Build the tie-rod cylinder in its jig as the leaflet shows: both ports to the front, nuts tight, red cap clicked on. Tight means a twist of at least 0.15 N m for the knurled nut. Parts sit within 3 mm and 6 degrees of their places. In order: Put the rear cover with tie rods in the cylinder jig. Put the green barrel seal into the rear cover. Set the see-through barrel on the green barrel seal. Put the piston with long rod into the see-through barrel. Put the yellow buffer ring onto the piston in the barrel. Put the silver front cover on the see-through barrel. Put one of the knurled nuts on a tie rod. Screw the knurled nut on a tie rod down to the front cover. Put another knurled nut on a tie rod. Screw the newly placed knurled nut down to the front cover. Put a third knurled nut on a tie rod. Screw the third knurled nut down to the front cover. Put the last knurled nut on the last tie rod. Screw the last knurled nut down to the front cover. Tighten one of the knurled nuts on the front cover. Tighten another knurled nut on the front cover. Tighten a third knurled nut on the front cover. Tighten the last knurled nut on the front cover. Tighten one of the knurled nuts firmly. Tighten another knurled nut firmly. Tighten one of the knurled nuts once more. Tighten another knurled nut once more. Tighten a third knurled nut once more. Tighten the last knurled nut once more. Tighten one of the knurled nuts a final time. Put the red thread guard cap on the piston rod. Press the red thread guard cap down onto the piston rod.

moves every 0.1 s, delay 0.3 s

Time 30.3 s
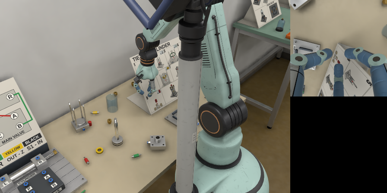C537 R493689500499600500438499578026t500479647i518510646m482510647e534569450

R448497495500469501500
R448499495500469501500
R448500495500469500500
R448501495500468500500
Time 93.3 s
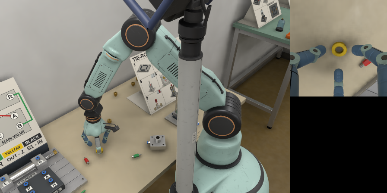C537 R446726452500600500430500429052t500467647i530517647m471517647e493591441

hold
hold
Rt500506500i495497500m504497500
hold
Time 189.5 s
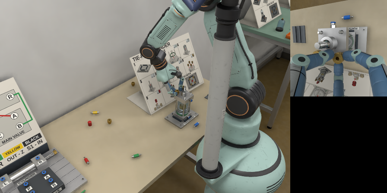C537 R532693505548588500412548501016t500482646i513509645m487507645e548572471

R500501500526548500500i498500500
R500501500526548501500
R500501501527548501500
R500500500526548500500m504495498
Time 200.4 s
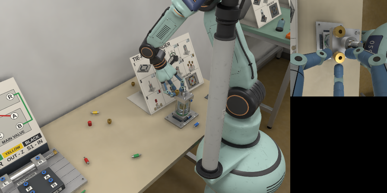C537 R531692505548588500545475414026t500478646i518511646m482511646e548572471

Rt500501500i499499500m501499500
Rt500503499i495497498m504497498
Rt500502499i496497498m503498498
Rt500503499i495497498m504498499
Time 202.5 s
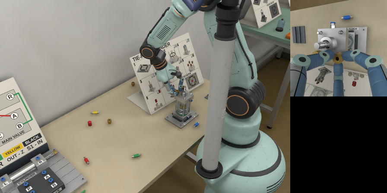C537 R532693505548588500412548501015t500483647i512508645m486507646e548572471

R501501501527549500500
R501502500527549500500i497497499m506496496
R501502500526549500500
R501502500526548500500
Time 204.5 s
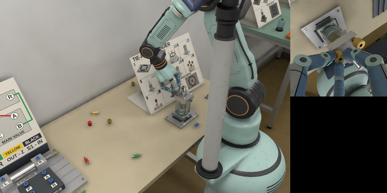C537 R532693505548588500587453483015t500486645i515508647m487509645e548572471

R495491500t500496500i504502500
R495489499500499500500t500494500i505503500m495502500
R497486500499498500500t500491501i506504500m493503501
R499480500498496501500t500492501m493503501
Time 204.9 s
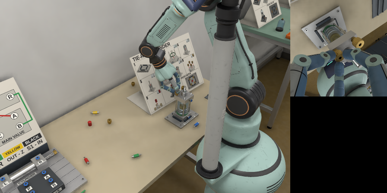C537 R531690506548588500587453483018t500484646i517509647m486510645e549572470

R500470500497494502500
R501461500496492502500
R501453501495491502500t500499500
R499447501494490503500m499500500
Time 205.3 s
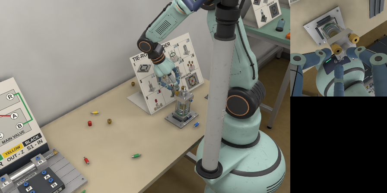C537 R529683505547589500588454488034t500475647i523512647m479513646e554568466

R499445500494489503500
R500447500494488503500
R498452500495489502500
R493456499496490502500
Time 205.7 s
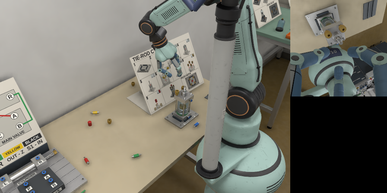C537 R529662506542591500591458504037t500473647i523513647m477513646e565563458

R485460499496491502500
R477463498495491502500
R466468497495490502500
R457473497495489503500
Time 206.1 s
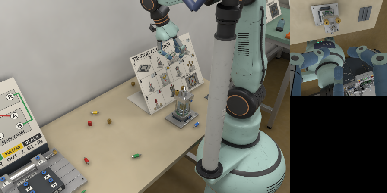C537 R527641505538593501590463522037t500473647i523513647m477513646e570562454

R451480497496488503500
R448485498496488503500
R446491499496488503500
R445495501496488504500
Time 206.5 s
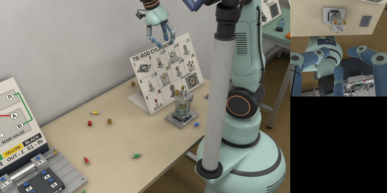C537 R512627504534594500587469538037t500473647i523513647m477513646e562564458

R446499506496488504500
R448502510496489503500
R453507516496489503500
R460512521497489503500
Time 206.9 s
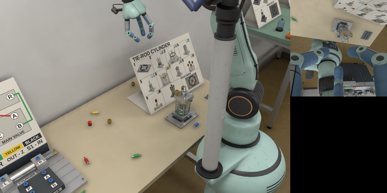C537 R489623504529596500580476555037t500473647i523513647m477513646e545571465

R470517526498490503500
R477522531498490504500
R486529534498490504500
R493535534498489503500
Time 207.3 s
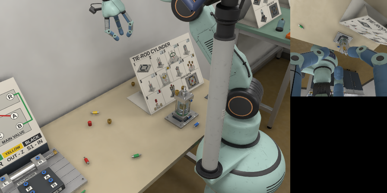C537 R470626511525597500570482569037t500473647i523513647m477513646e528585473

R498541533498488503500
R501544531498488504500
R504546528498488504500
R506547527498488504500
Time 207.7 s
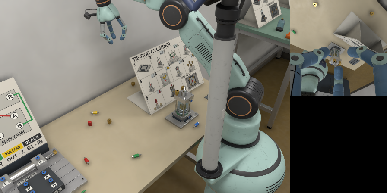C537 R464639526521598500559488580037t500473647i523513647m477513646e524592481

R506547526499488504500
R506547526499487504500
R508546526499487504500
R509545527499488504500
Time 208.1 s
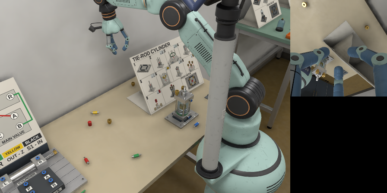C537 R466660538516599499544493589037t500473647i523513647m477513646e526595487

R510545527499488504500
R510544527499488504500
R511545528499487504500
R511544528500487504500
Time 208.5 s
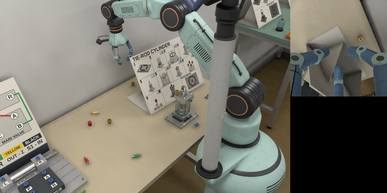C537 R469680550510599500527497596037t500473647i523513647m477513646e527600494

R511545528500488504500
R511543527500488503500
R510540525500489503500
R509534521500491503500
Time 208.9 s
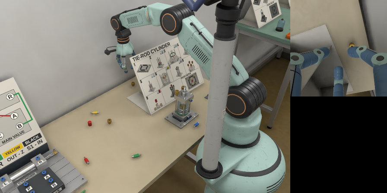C537 R474699562505600500508500600037t500473647i523513647m477513646e527610503

R507525516501493503500
R505515510501495502500
R503507504
R501503501
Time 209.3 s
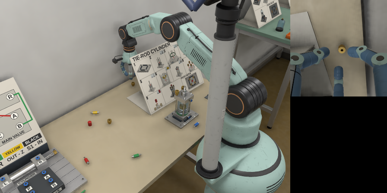C537 R478715572501600499493501600037t500473647i523513647m477513646e528620510

hold
hold
R500506500
R500513500
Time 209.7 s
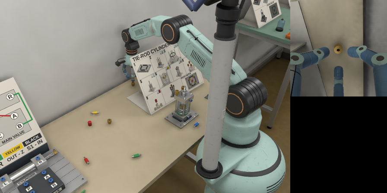C537 R479718574500600500490500599037t500473647i523513647m477513646e529621511

R500518500
R500518500
R500516500
R500511501
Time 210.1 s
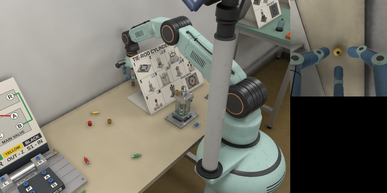C537 R479723574500600500490500599037t500473647i523513647m477513646e528624512

R501506500
hold
hold
Rt500505500i495498500m504498500
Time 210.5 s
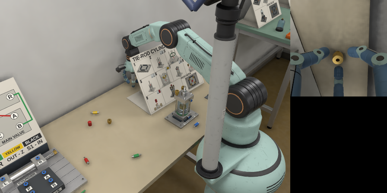C537 R479728574500600500490500599037t500473647i523513647m477513646e527627513

hold
Rt500505500i495497500m504498500
Rt500505500i495497500m504498500
Rt500505500i495497500m504498500
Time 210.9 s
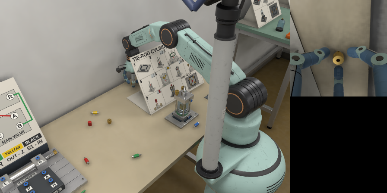C537 R479728574500600500490500599031t500477647i520512647m479512647e528626513

Rt500505500i495497500m504497500
Rt500505500i495497500m504497500
Rt500505500i495497500m504497500
Rt500501500i498499499m501500500
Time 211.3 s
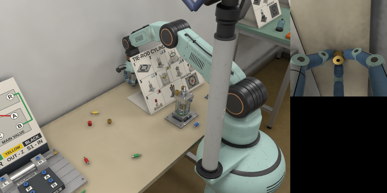C537 R479728574500600500490500599018t500483647i514508647m484509647e528626513

Rt500504497i494497496m505497497
Rt500507496i490494494m509495495
Rt500509495i488493493m512493493
Ri489493494m511494494
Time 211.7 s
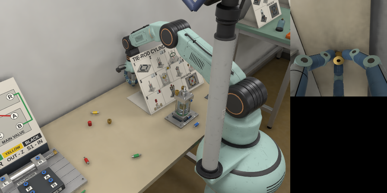C537 R479728574500600500490500599016t500484647i513508647m485509647e527626513

R500499500t500506497i493495496m507496496
R500492500500499500500
R501482500500497500500t500506498
R505470500500493500500m508497497
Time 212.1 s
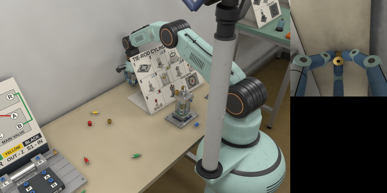C537 R479728574500600500490500599014t500485646i512508646m486508646e528626513

R508459499500489500500
R511452500500486500500
R513448500500485499500
R513447500499484499500t500507496i491494495m509495495
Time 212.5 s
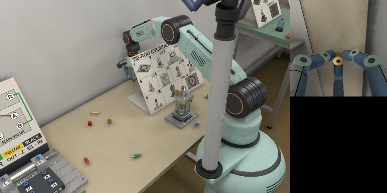C537 R482713573499600500477499597015t500485647i512507647m485508646e530618511

R513446499499484500500t500508496i490493494m510494494
R513447499500484500500m511494494
R513446499500484499500
R512446499499484499500m510495495
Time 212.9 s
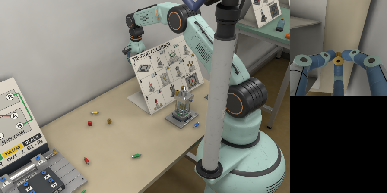C537 R487693573499600500458500591014t500485646i512507646m486508646e536604506

R512447499499484500500
R513447500500484500500
R513448500500484499500
R512447499500484499500
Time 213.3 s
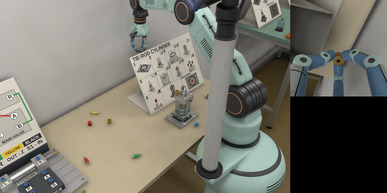C537 R492670573499600500437500578014t500485646i512507646m486508646e541595502

R512447499499484500500
R512447498499484500500
R514446497500484499500
R517448494500484499500
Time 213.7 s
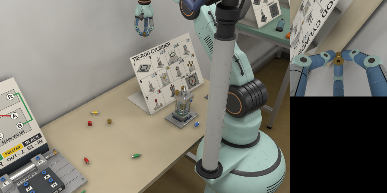C537 R498647573500600500420500560014t500485646i512507646m486508646e545591500

R519452492500484500500
R523459489500485500500
R525470485499487499500
R525482479499488499500t500507497i492494495m508496496
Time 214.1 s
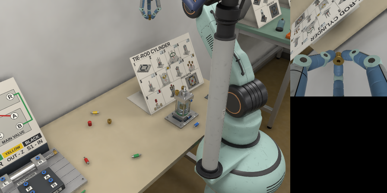C537 R505624570499600501408499539014t500485646i512507646m486508646e548589499

R524495475500489500500t500506497i493495496m507496497
R522510472500489500500i493494496
R520523471500488500500t500507497i491494496m509495496
R516536476500486499500t500508496i490493495m510495495
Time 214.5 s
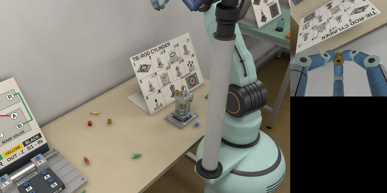C537 R517616560499600500402499519014t500485646i513507646m486508646e556577489

R512545481500485499500t500509496m511494495
R508552485499484500500i490493494
R505551488500484500500m510494495
R504552491500484500500
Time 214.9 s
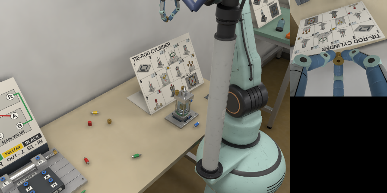C537 R523631551500600500400500500014t500485646i513507647m486508646e564568475

R503552492500484500500
R503553492500484500500
R504553492500484500500
R504547493500486500500
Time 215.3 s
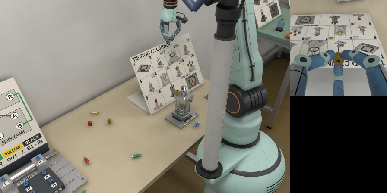C537 R525653547500600500403500476014t500485646i512507646m486508646e565568473

R503540495500488500500
R502530496500491500500
R501519497501494500500
R500509498
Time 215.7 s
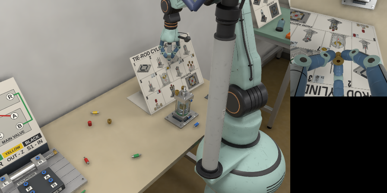C537 R526674544500600499410500456014t500485646i512507646m486508646e562570477

Rt500506498i493496497m507496497
hold
hold
Rt500506497m507496496 B497502500
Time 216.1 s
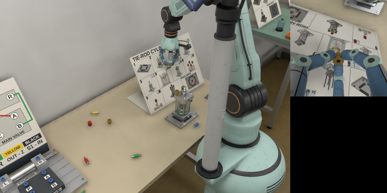C537 R526680543500600500413500451014t500485646i512507647m486508646e562570479

B490508500
B479516500
R500499496500500500500 B469524500
B462529500
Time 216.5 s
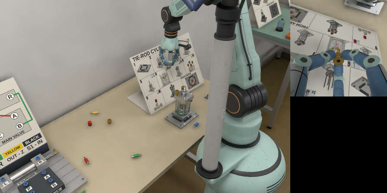C537 R526680542500600500413500451015t500485646i513507647m485508646e562570477

R500498497 B461530500
B462529500
B466526501
B474520501
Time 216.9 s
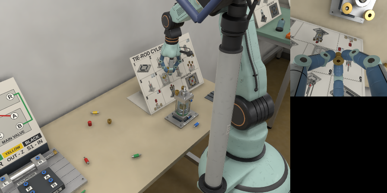C537 R526680522500600500413500451015t500485646i513507647m485508646e561571458

B484513500
hold
hold
hold
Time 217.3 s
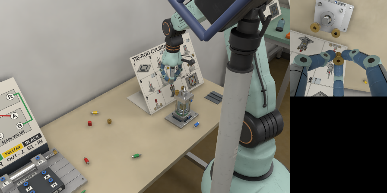C537 R525679506500600500413500451015t500485646i513507647m485508646e561570443

hold
hold
hold
hold
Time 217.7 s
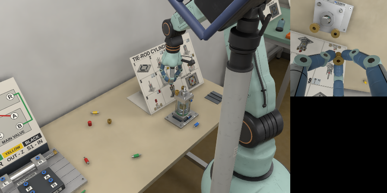C537 R525680508500600500413500451015t500485646i513507647m485508646e561570443

R505500497
R512500493
R519500488
R524500485
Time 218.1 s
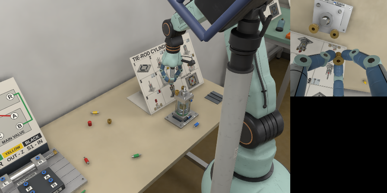C537 R527680506500600500413500451015t500485646i513507647m485508646e561570442

R525501484
R523504486
R518511489
R511517493
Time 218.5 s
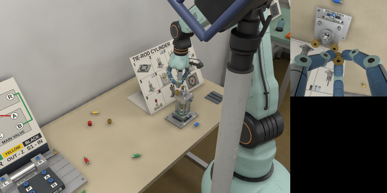C537 R536680501500600500413500451015t500485646i513507647m485508646e566567437

R506517496
R502513499
R501507500
R500502500
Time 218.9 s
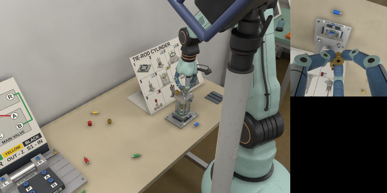C537 R541686497500600500413500451015t500485646i513507647m485508646e567567437

hold
hold
R500503500
R500507499
R500508499t500505498i494496496m506497497
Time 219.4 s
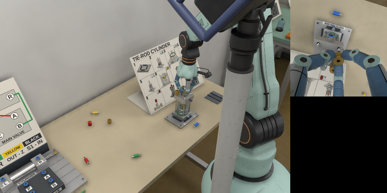C537 R541688497500600500413500451015t500485646i513507647m485508646e567567438

R500507500
R500507500i494496497
R500507500
hold
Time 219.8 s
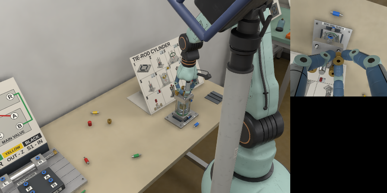C537 R541691497500600500413500451015t500485646i513507646m485508646e566568439

R500501500m505497498
Rm506496498
Rt500506497i492495496m507496497
Rt500505498i494496497m505496497
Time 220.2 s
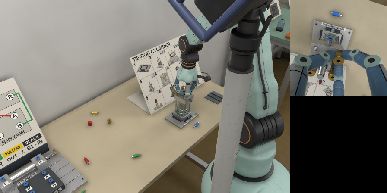C537 R541692497500600500413500451015t500485646i513507647m486508646e565568440

Rt500502499i498499499m502499499
R500500500501500500500t500499500i501501500m499501500
R499499500506500500500t500497500i503502500m497502500
R499499499512500500500t500495500i504502500m496502500
R500500498516500499500
R501500497518500499500m499500500
R500500497518500500500i502501500
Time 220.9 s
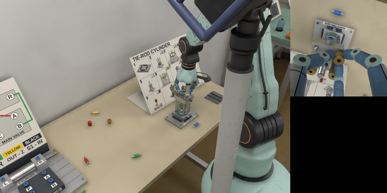C537 R541692497500600509413504451021t500482646i516509647m483510646e566567437

R500500497516500500500t500499500m500500501
R500500497514500500500i501501500m500501500
R500500497513500500500
R499500498511494497500
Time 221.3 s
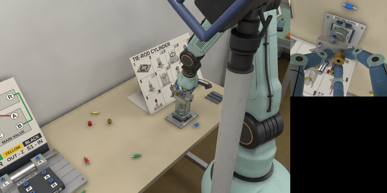C537 R542692497501594534413518454025t500479646i518510647m482510646e568564429

R498500499506477489500
R499500500502463481500
R500500501500458477500
R500500501500457476500
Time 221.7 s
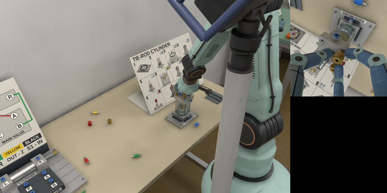C537 R541692496501588547423531444026t500479646i518511647m482511646e567564427

R500499501500458477500
R500499500500458477500
R500500500500458477500
R500500500500457477500
